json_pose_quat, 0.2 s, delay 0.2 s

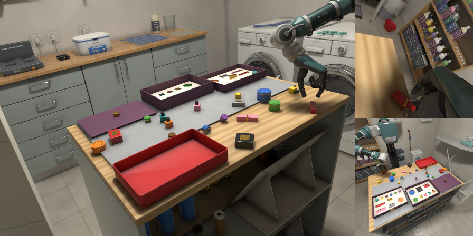R 388 -170 55, -14 15 -98, -73 -69 0, 16, tips 15 25 124, 15 69 125, 7 43 74, -10 40 66, -21 39 59. Base. Camera -143 637 449, 79 -42 -45, -51 -85 -10
{"arm": {"position": [0.388, -0.170, 0.055], "rotation": [0.041, -0.914, 0.393, 0.095], "gripper": 0.016, "thumb": [0.015, 0.025, 0.124], "index": [0.015, 0.069, 0.125], "middle": [0.007, 0.043, 0.074], "ring": [-0.010, 0.040, 0.066], "little": [-0.021, 0.039, 0.059]}, "base": [0.000, 0.000, 0.000]}

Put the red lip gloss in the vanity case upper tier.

{"arm": {"position": [0.374, -0.166, 0.044], "rotation": [0.048, -0.897, 0.427, 0.101], "gripper": 0.017, "index": [0.015, 0.068, 0.125], "ring": [-0.010, 0.041, 0.066]}}
